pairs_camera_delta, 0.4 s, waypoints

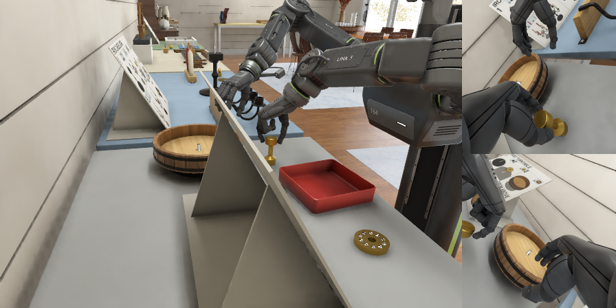R 6 -116 898, -22 96 14, -58 -2 -81, 44, tips 13 11 105, 18 67 106, 4 67 105, -11 68 102, -23 70 92. L 99 -38 823, -1 91 41, 98 9 -18, 19, tips 13 -17 105, 13 -59 106, 5 -38 53, -9 -36 47, -18 -36 42. Base. Camera 366, 1 -91 -41

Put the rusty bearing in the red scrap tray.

R: position x=+0 y=+0 z=+0 grip=+1 thumb thumb_x=-1 thumb_y=+0 thumb_z=+0 index index_x=+0 index_y=+0 index_z=-1 middle middle_x=+0 middle_y=+1 middle_z=+0 ring ring_x=+0 ring_y=-1 ring_z=+0 little little_x=+0 little_y=+0 little_z=+0 | L: position x=+0 y=+0 z=+0 grip=+14 thumb thumb_x=+0 thumb_y=+9 thumb_z=+0 index index_x=-1 index_y=-12 index_z=+0 middle middle_x=+0 middle_y=+1 middle_z=+8 ring ring_x=+0 ring_y=+1 ring_z=+6 little little_x=+1 little_y=+2 little_z=+5 | base forward=+0 left=+0 turn_left=+0.0
